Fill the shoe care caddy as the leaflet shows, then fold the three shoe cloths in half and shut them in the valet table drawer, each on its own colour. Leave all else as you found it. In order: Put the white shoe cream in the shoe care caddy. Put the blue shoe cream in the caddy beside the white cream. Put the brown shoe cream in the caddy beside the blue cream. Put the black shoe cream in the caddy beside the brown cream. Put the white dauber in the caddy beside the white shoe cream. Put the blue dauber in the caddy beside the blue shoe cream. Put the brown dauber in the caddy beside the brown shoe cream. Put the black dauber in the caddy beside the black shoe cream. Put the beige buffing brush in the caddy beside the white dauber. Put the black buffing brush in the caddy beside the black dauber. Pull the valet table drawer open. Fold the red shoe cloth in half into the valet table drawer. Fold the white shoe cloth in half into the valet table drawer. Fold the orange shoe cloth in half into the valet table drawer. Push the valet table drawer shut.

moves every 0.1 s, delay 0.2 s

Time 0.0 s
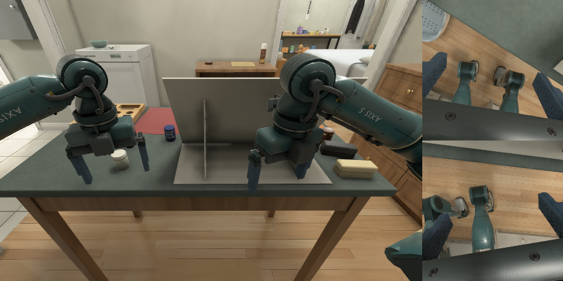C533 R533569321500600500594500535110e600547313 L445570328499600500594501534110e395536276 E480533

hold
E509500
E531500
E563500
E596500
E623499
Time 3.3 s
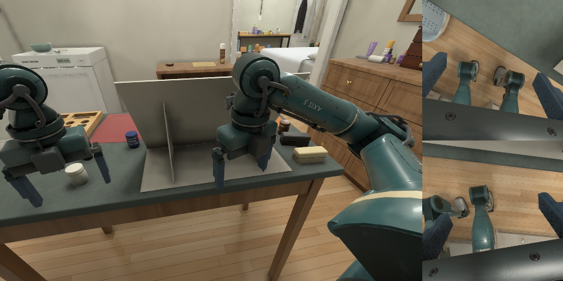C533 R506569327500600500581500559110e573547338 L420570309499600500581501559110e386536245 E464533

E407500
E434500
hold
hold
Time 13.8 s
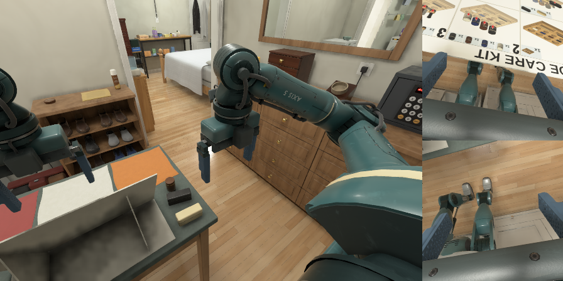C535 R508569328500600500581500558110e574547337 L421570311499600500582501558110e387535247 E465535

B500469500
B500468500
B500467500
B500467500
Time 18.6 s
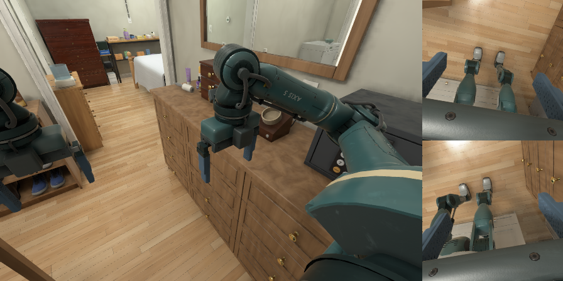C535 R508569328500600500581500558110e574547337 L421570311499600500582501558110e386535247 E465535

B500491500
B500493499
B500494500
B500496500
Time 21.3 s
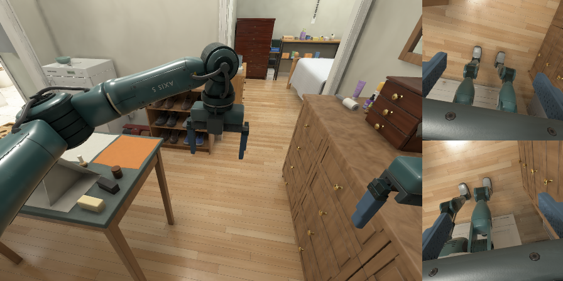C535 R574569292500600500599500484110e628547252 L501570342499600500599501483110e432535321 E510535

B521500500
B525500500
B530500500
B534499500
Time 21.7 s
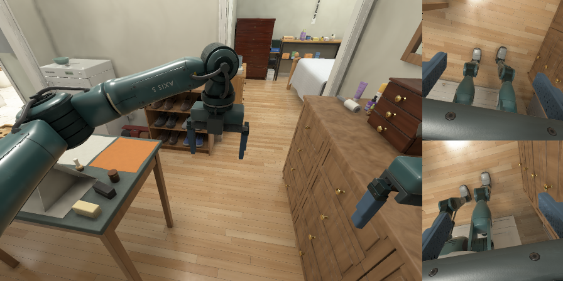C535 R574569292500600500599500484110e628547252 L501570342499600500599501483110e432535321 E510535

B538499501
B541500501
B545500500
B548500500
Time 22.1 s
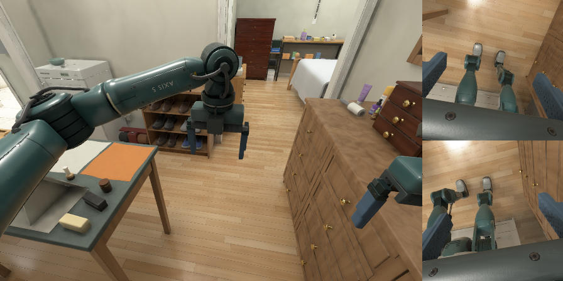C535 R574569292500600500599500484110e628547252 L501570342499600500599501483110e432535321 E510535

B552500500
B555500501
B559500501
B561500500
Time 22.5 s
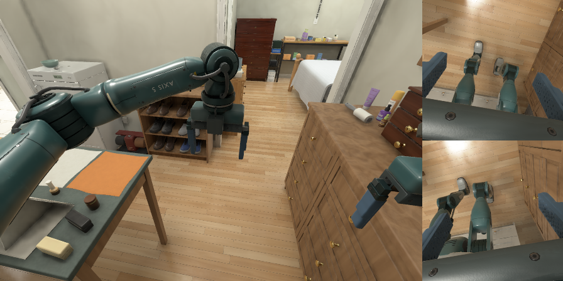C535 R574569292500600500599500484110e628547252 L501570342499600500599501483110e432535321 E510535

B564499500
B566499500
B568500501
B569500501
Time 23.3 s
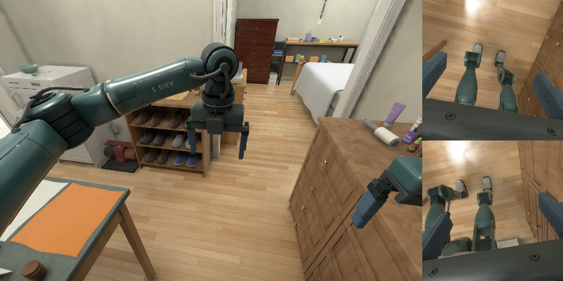C535 R574569292500600500599500484110e628547252 L501570342499600500599501483110e432535321 E510535

B575499501
B575500501
B574500501
B575500500
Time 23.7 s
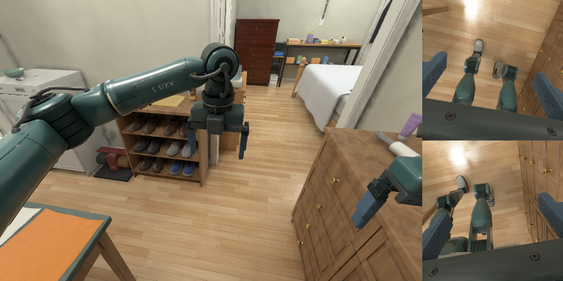C535 R574569292500600500599500484110e628547252 L501570342499600500599501483110e432535321 E510535

B573500500
B572500500
B571499501
B569499501
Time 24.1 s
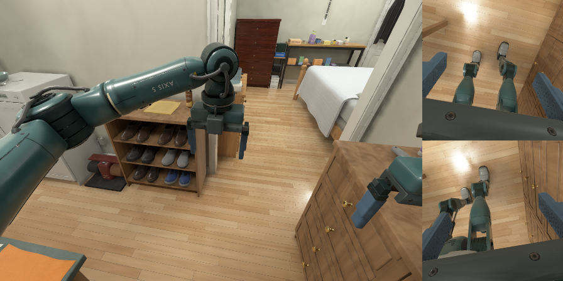C535 R574569292500600500599500484110e628547252 L501570342499600500599501483110e432535321 E510535

B567500501
B566500500
B563500500
B560500500
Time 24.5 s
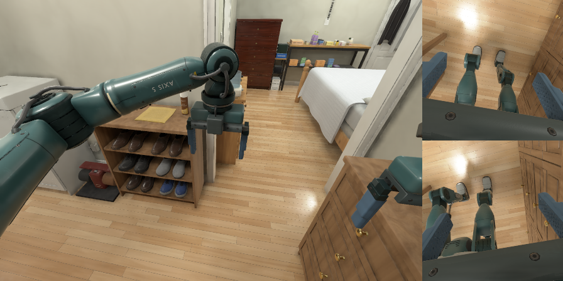C535 R574569292500600500599500484110e628547252 L501570342499600500599501483110e432535321 E510535

B558500501
B556500501
B552500500
B548499500
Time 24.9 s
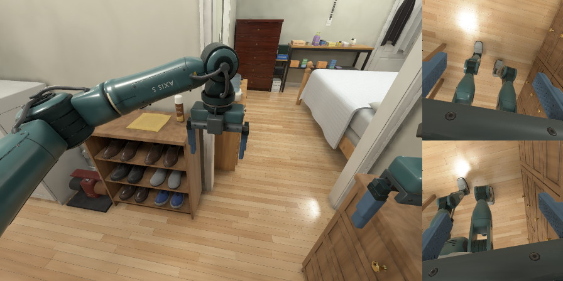C535 R574569292500600500599500484110e628547252 L501570342499600500599501483110e432535321 E510535

B545499500
B541500500
B537500500
B533500501
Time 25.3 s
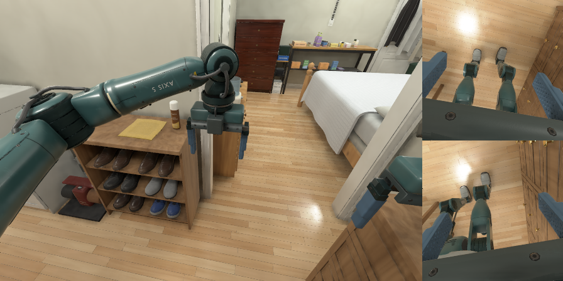C535 R574569292500600500599500484110e628547252 L501570342499600500599501483110e432535321 E510535

B529500501
B524500500
B520500500
B516500500
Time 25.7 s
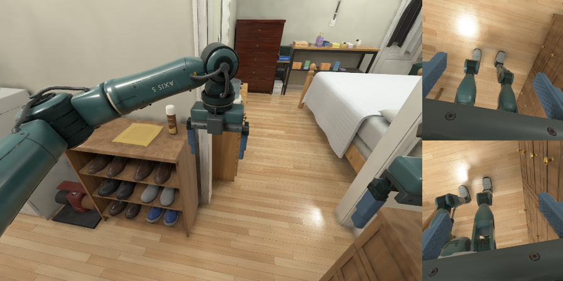C535 R574569292500600500599500484110e628547252 L501570342499600500599501483110e432535321 E510535

B512500500
B507500500
hold
B502499504
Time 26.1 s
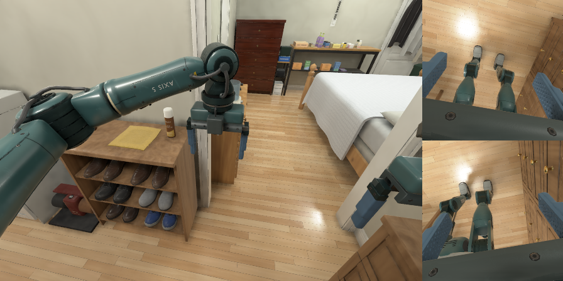C535 R574569292500600500599500484110e628547252 L501570342499600500599501483110e432535321 E510535

B504499510
B507498517
B510498524
B513497530
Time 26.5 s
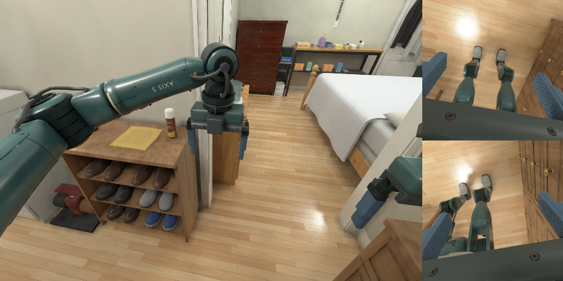C535 R574569292500600500599500484110e628547252 L501570342499600500599501483110e432535321 E510535

B515497536
B518496543
B520496548
B523495554
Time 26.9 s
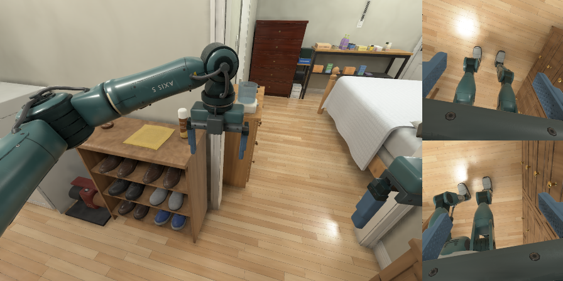C535 R574569292500600500599500484110e628547252 L501570342499600500599501483110e432535321 E510535

B525495559
B526494563
B528494567
B529494571
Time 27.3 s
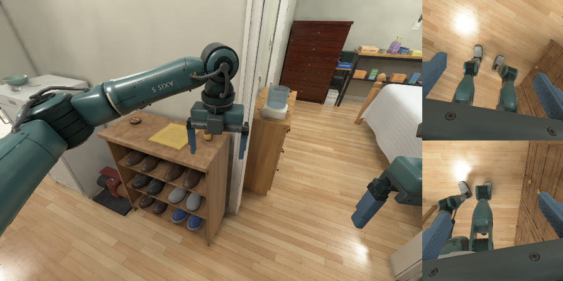C535 R574569292500600500599500484110e628547252 L501570342499600500599501483110e432535321 E510535

B531495574
B533494578
B533494579
B533494581
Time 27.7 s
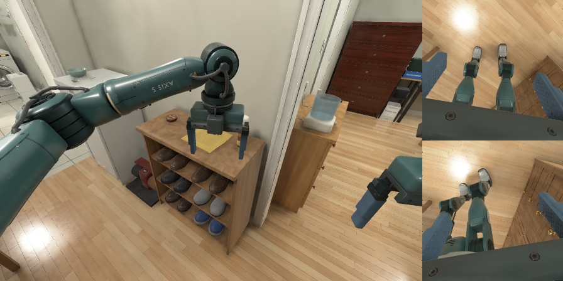C535 R574569292500600500599500484110e628547252 L501570342499600500599501483110e432535321 E510535

B534494582
B535493584
B536493585
B535494583
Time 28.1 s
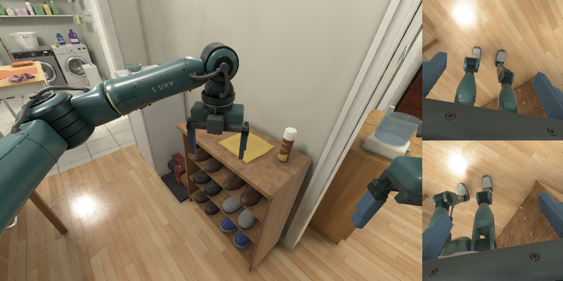C535 R574569292500600500599500484110e628547252 L501570342499600500599501483110e432535321 E510535

B534494582
B534494582
B533494580
B532494577
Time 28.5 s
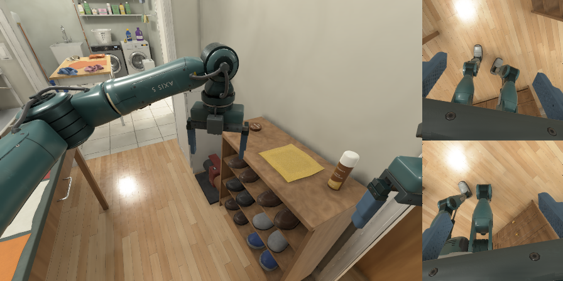C535 R574569292500600500599500484110e628547252 L501570342499600500599501483110e432535321 E510535

B530494573
B529494569
B527494565
B525495561
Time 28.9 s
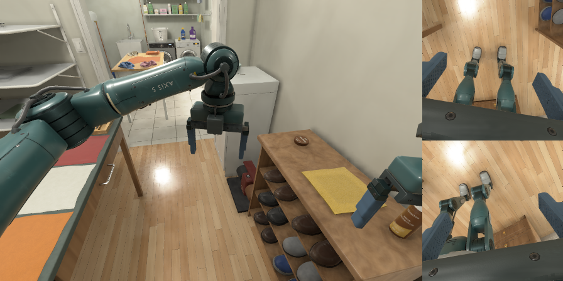C535 R574569292500600500599500484110e628547252 L501570342499600500599501483110e432535321 E510535

B524495557
B522495552
B519496545
B516497539
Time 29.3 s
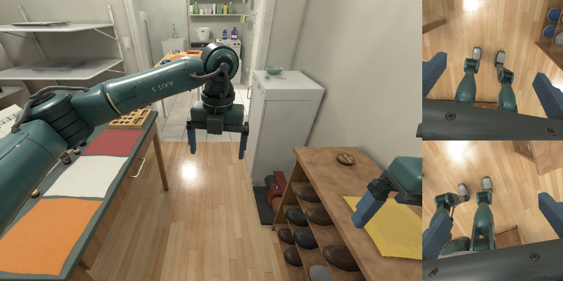C535 R574569292500600500599500484110e628547252 L501570342499600500599501483110e432535321 E510535

B514497534
B511497528
B508498521
B506498514
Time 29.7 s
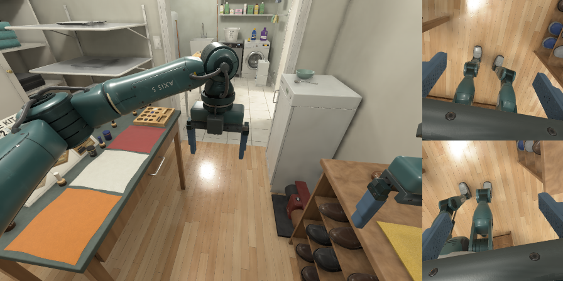C535 R574569292500600500599500484110e628547252 L501570342499600500599501483110e432535321 E510535

B503499507
B501499504
B501499506
B502498512
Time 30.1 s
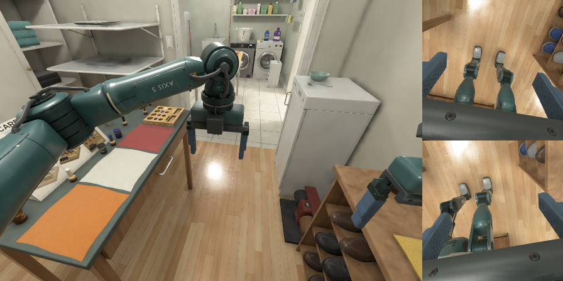C535 R574569292500600500599500484110e628547252 L501570342499600500599501483110e432535321 E510535

B504497520
B505496527
B506495533
B507494539
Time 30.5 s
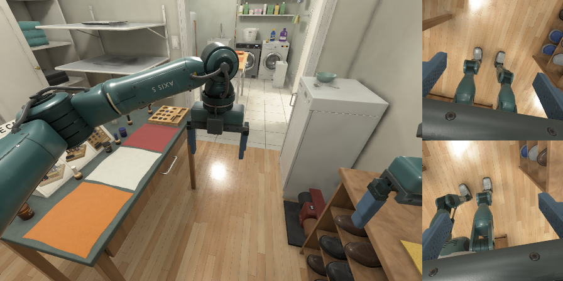C535 R574569292500600500599500484110e628547252 L501570342499600500599501483110e432535321 E510535

B509493546
B510492551
B510491556
B511490560
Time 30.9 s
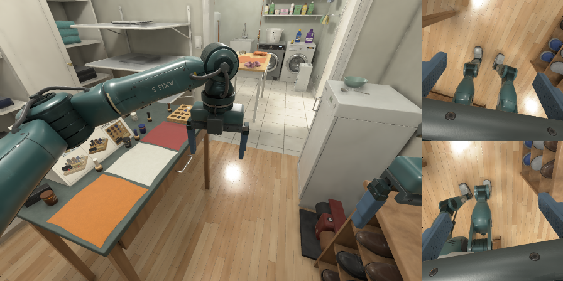C535 R574569292500600500599500484110e628547252 L501570342499600500599501483110e432535321 E510535

B512490565
B513490570
B514489574
B514488576
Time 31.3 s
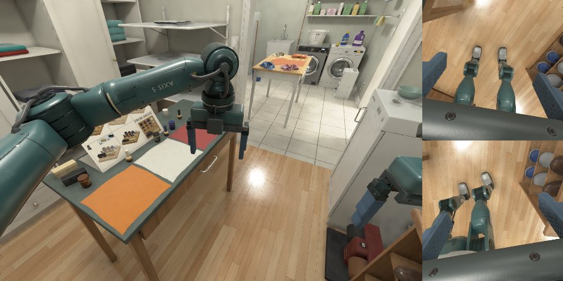C535 R574569292500600500599500484110e628547252 L501570342499600500599501483110e432535321 E510535

B514488578
B515488580
B516488582
B516487584
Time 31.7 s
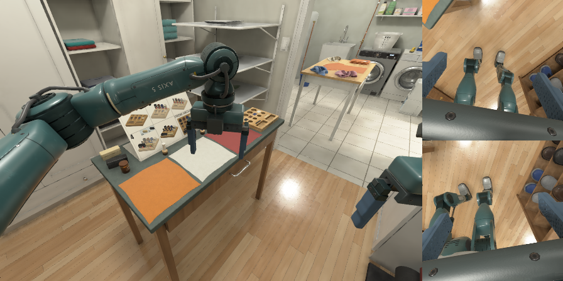C535 R574569292500600500599500484110e628547252 L501570342499600500599501483110e432535321 E510535

B516487584
B515488584
B515488582
B515488581
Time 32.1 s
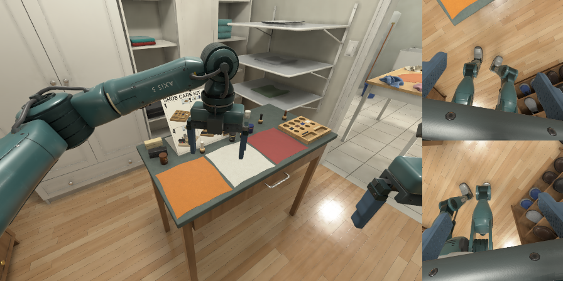C535 R574569292500600500599500484110e628547252 L501570342499600500599501483110e432535321 E510535

B515488580
B515488577
B514488574
B513489570
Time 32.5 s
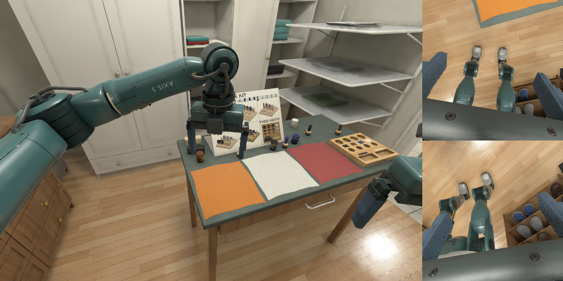C535 R574569292500600500599500484110e628547252 L501570342499600500599501483110e432535321 E510535

B512490568
B512491563
B511491558
B510492553
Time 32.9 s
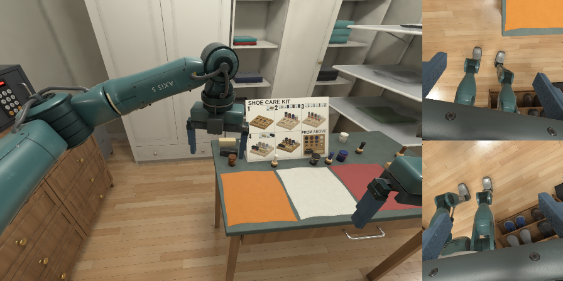C535 R574569292500600500599500484110e628547252 L501570342499600500599501483110e432535321 E510535

B508493547
B507493542
B506494536
B506495529
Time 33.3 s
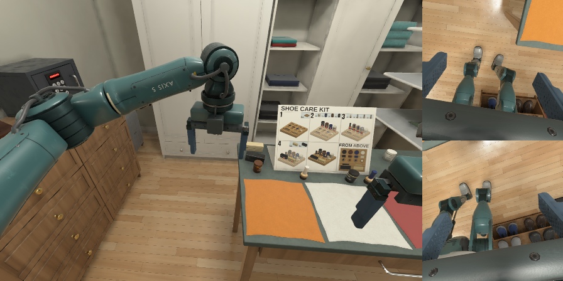C535 R574569292500600500599500484110e628547252 L501570342499600500599501483110e432535321 E510535

B505496523
B503497516
B501499509
hold
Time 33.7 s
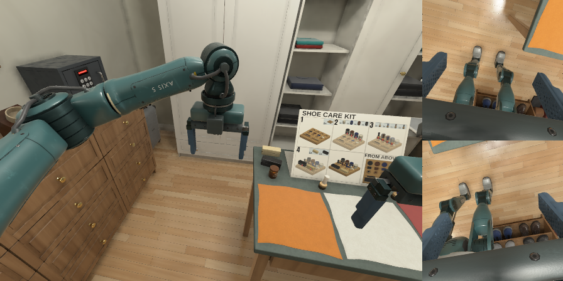C535 R574569292500600500599500484110e628547252 L501570342499600500599501483110e432535321 E510535

B500498501
B501496500
B501493500
B501490500
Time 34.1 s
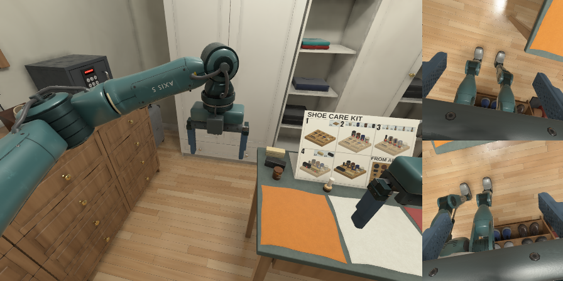C535 R574569292500600500599500484110e628547252 L501570342499600500599501483110e432535321 E510535

B502487500
B502485500
B502483501
B503481501
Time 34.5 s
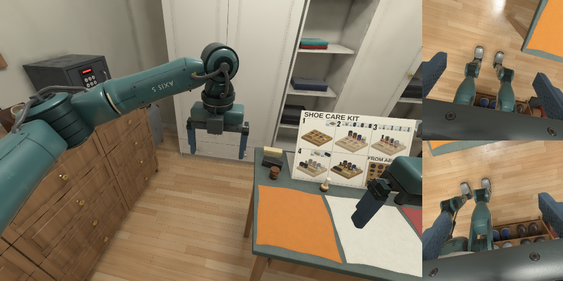C535 R574569292500600500599500484110e628547252 L501570342499600500599501483110e432535321 E510535

B503479500
B503476500
B503474501
B504472501
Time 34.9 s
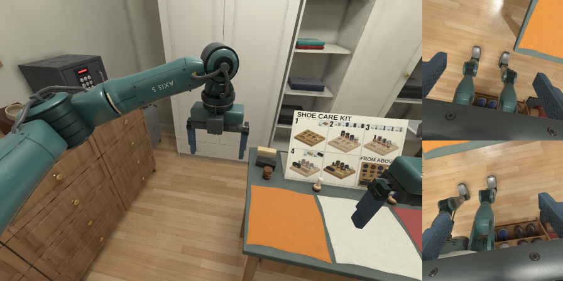C535 R574569292500600500599500484110e628547252 L501570342499600500599501483110e432535321 E510535

B504470500
B504469500
B504468501
B505466501
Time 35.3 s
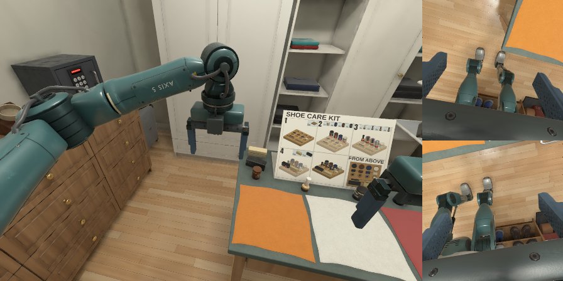C535 R574569292500600500599500484110e628547252 L501570342499600500599501483110e432535321 E510535

B505465500
B505463500
B505462501
B505462501
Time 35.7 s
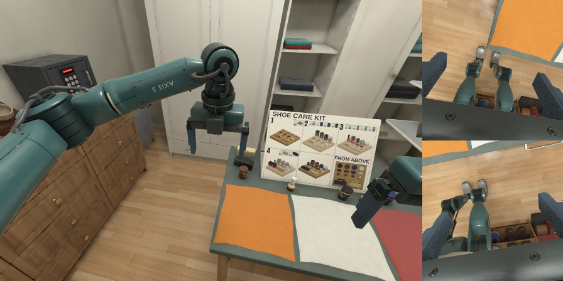C535 R574569292500600500599500484110e628547252 L501570342499600500599501483110e432535321 E510535

B505461501
B505461501
B505461501
B505461500
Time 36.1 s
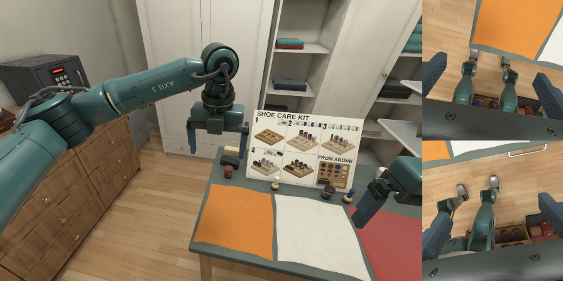C535 R574569292500600500599500484110e628547252 L501570342499600500599501483110e432535321 E510535

B505460500
B506460501
B506461501
B505462500
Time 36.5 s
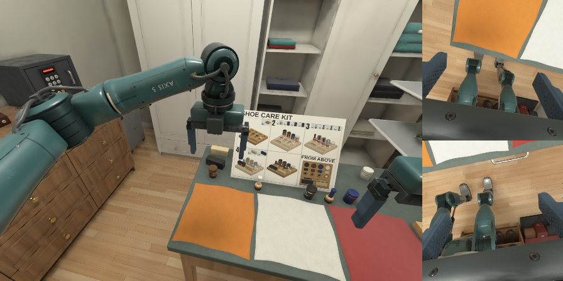C535 R574569292500600500599500484110e628547252 L501570342499600500599501483110e432535321 E510535

B504463500
B505463501
B505465501
B505466501
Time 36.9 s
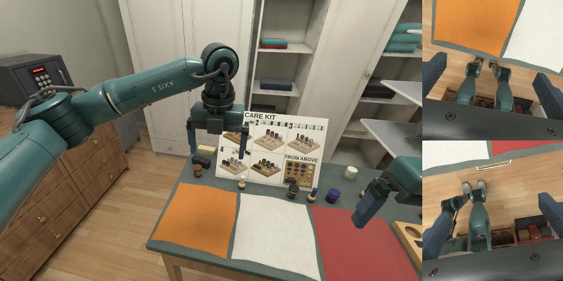C535 R574569292500600500599500484110e628547252 L501570342499600500599501483110e432535321 E510535

B504467500
B504469500
B504471501
B504473501
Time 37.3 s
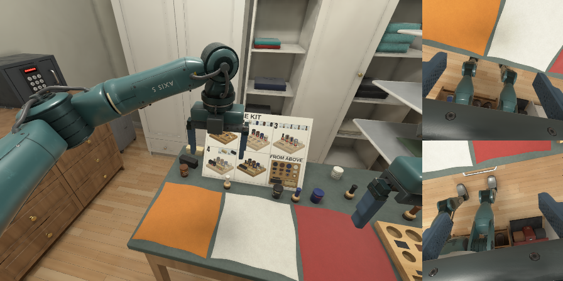C535 R574569292500600500599500484110e628547252 L501570342499600500599501483110e432535321 E510535

B503475500
B503476500
B503479501
B502481501
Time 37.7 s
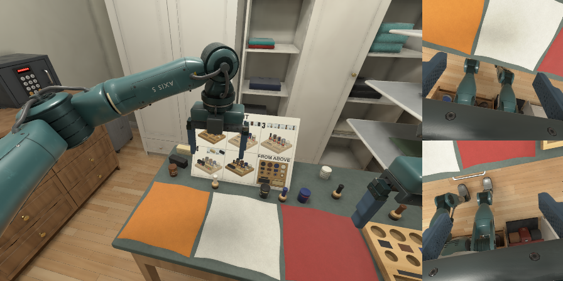C535 R574569292500600500599500484110e628547252 L501570342499600500599501483110e432535321 E510535

B502484500
B502486500
B502488500
B501491500
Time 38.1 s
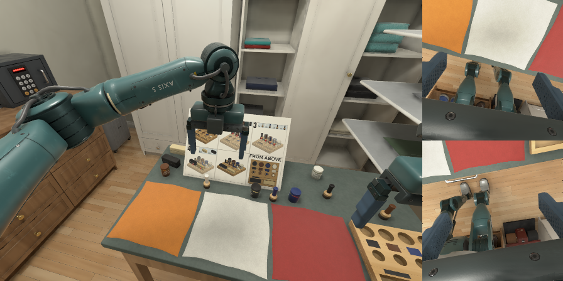C535 R574569292500600500599500484110e628547252 L501570342499600500599501483110e432535321 E510535

B501494500
B500497500
hold
hold
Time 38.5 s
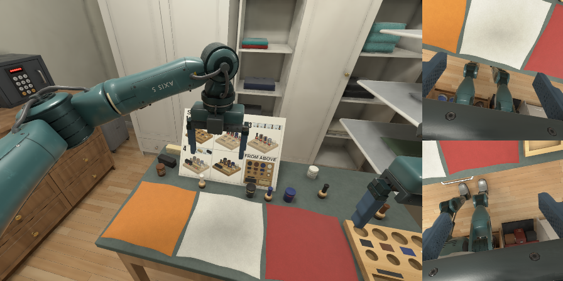C535 R574569292500600500599500484110e628547252 L501570342499600500599501483110e432535321 E510535

hold
hold
hold
E491502
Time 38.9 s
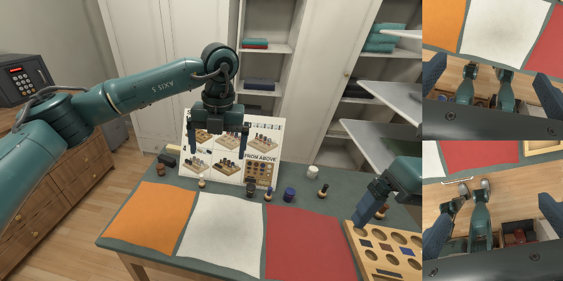C535 R574569292500600500599500484110e628547252 L501570342499600500599501483110e432535321 E510535

E473508
E459512
E461512
hold
hold
